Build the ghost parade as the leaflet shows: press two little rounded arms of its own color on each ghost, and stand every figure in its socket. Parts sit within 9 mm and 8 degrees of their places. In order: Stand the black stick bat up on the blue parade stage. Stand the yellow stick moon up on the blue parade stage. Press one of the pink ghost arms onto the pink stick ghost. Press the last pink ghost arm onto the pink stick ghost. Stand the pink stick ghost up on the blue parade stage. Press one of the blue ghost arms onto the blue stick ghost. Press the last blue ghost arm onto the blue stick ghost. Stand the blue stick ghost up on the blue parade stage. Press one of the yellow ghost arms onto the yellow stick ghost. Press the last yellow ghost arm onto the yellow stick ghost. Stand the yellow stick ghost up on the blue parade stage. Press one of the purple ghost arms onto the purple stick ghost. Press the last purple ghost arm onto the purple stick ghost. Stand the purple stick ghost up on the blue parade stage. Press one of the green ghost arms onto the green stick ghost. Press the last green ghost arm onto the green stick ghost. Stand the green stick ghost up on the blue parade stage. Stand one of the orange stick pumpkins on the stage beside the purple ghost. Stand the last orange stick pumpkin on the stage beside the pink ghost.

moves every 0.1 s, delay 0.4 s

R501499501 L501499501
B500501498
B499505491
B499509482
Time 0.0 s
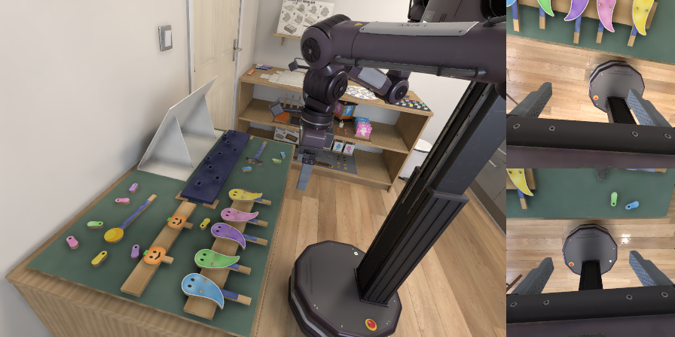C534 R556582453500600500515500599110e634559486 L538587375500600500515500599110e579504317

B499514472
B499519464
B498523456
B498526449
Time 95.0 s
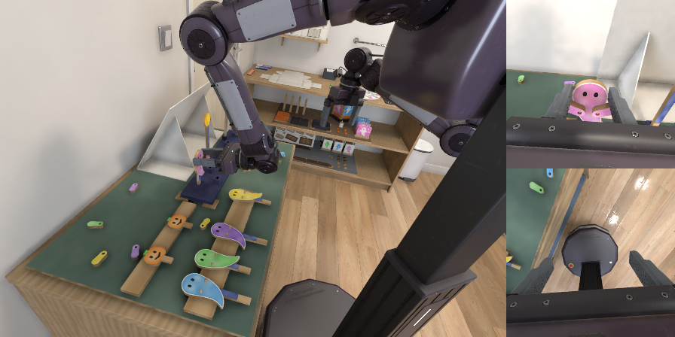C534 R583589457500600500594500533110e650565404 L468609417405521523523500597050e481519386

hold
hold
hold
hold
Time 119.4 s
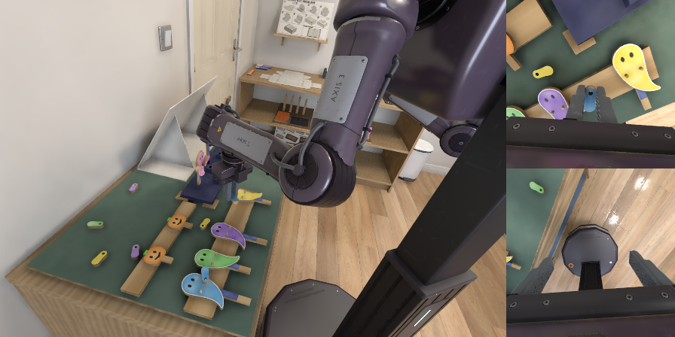C534 R583589457500600500594500533110e650565404 L496628393501600501576499565015e530554328

L497500470500517500500
L496500470500517500500
L497499471500518500500
L497500471500518501500
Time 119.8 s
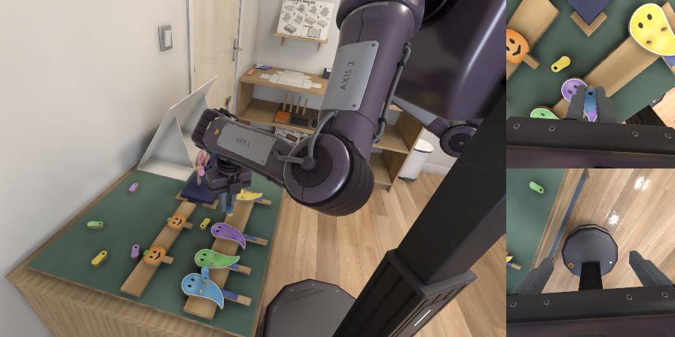C534 R583589457500600500594500533110e650565404 L494628381500600501590499543015e530546316

L497500470500517501500
L498501470500517500500e509486488
L498501470500518500500e519495493
L498501469500517500500e523500496
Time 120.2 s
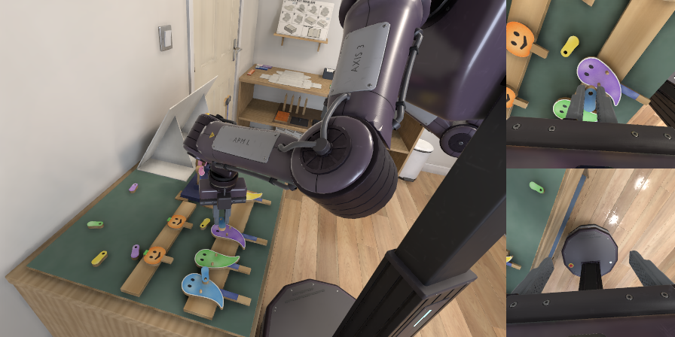C534 R583589457500600500594500533110e650565404 L492628368501600500599499517015e529537308

L499501470500517500500e522501498
L498502471500518501500e520502500
L497503471500518501500e518503501
L497503472500517500500e516505503
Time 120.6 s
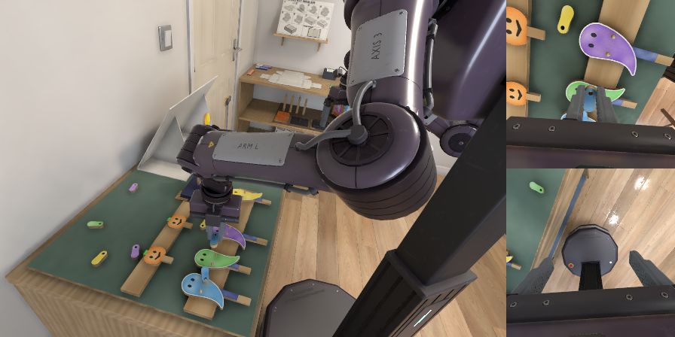C534 R583589457500600500594500533110e650565404 L490629355501600500599499490015e534530302

L497504472499517500500e514506504
L498506471499518501500e513505504
L498508473500516501500e510505504
L499509477500513500500e506505504
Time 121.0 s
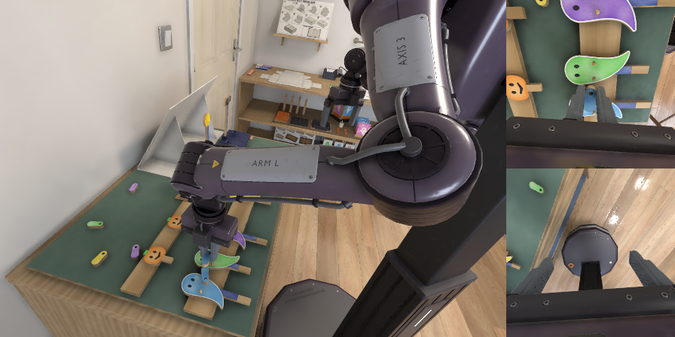C534 R583589457500600500594500533110e650565405 L488630342501600500593499464015e543531301

L500509484500509500500e503506504
L500507491500505500500e503505504
L501504497e502503503
hold
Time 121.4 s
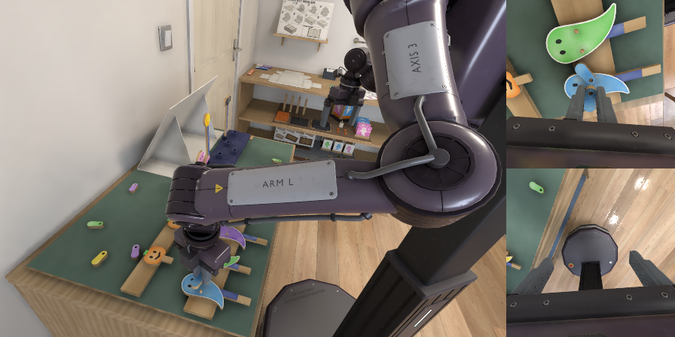C534 R583589457500600500594500533110e650565405 L486633330501600500582499442015e548533302

hold
L501499500500501500500
hold
hold
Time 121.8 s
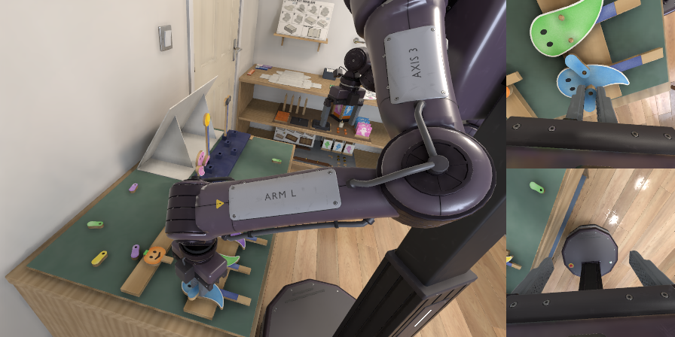C534 R583588457500600500594500533110e650565405 L486636327501600500577499437015e550535304

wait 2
L501500499500499501500
L501501499
L501501499
L501501500
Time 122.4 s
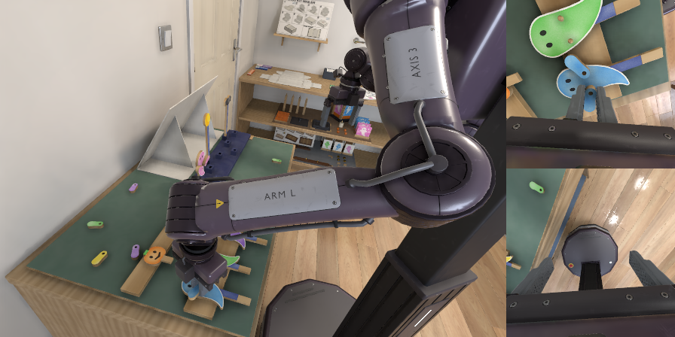C534 R583589457500600500594500533110e650565404 L486636327501600500577499436015e550535304

hold
L501501500
L501501500
L501501499
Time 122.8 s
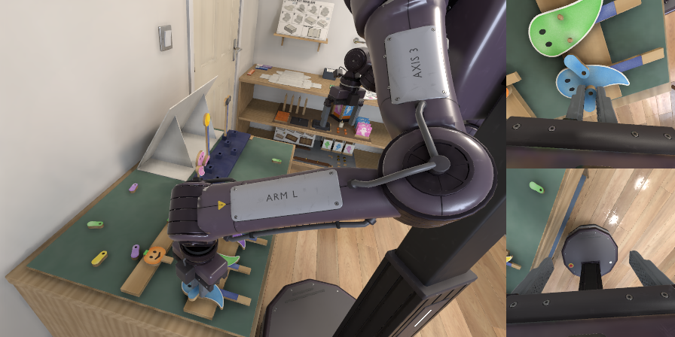C534 R583589457500600500594500533110e650565404 L486637327500600500577500437015e550535304

L501502499
hold
L501501500
L501501499
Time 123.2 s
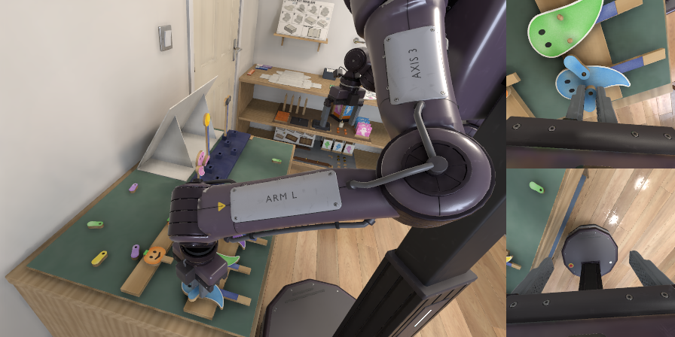C534 R583589457500600500594500533110e650565404 L486637327500600500577500437015e550536304

L501502499
hold
L500501500
hold
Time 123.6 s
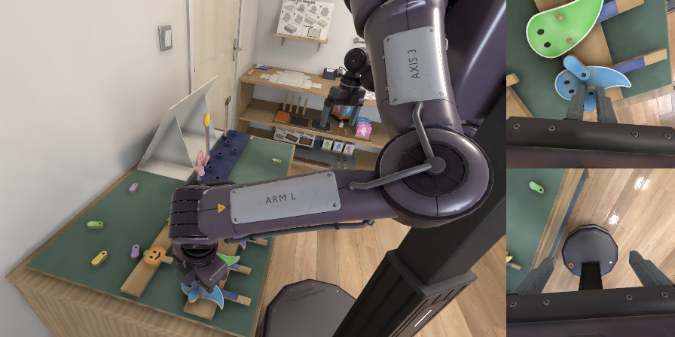C534 R583589457500600500594500533110e650565404 L486638327500600500577500437015e550536304

L501501500
hold
L502502500
hold
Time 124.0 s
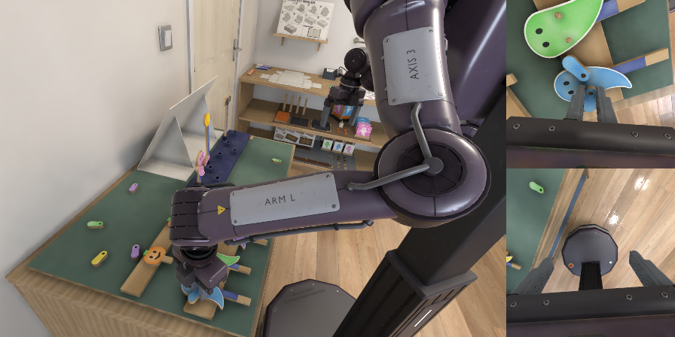C534 R583589457500600500594500533110e650565404 L486639327500600500577500437015e549536305

L501499500
hold
hold
hold
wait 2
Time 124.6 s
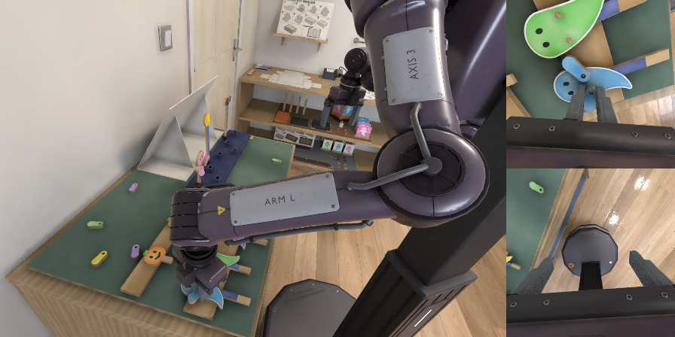C534 R583589457500600500594500533110e650565405 L486639327500600500577500437015e549536305

L502500499500500500515
L502500499500500500511
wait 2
L501499500
hold
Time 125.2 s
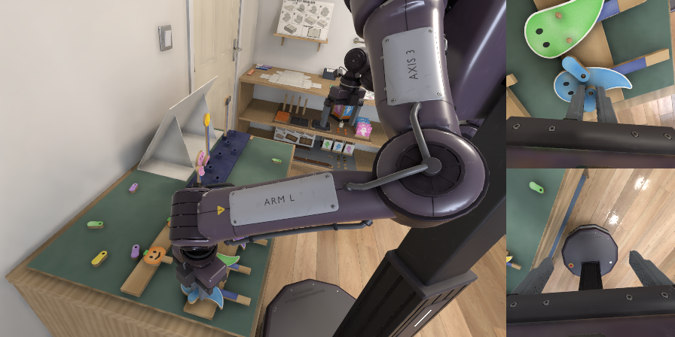C534 R583589457500600500594500533110e650565404 L486639327500600500577500437015e549536305

hold
hold
L501493500
L501487500500500500535
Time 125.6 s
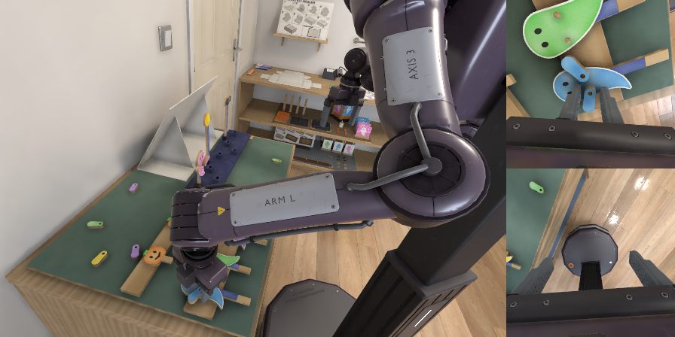C534 R583589457500600500594500533110e650565404 L486639327500600500577500437026e549536305

L501488499500499500500
L500493499500496500500
L499496500499492500500
L499497501499488500500
L498497501498485499500
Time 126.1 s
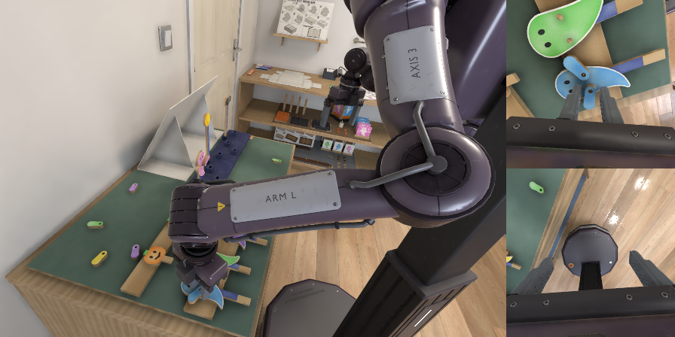C534 R583589457500600500594500533110e650565404 L486637327500600500577499437026e550535304

L498498501498483499500
L499498501498483499500
L499498500498483499500
L498499501498483500500
